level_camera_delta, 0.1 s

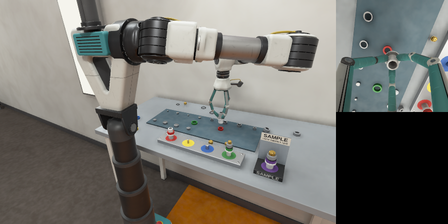R 244 455 893, 0 100 0, -74 0 -67, 19, tips 0 -15 199, 15 8 199, -13 8 199. Base. Camera 561, -3 42 91, 100 8 0

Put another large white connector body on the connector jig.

R468500448499497501485t500510497i483490493m517492494 B500500500
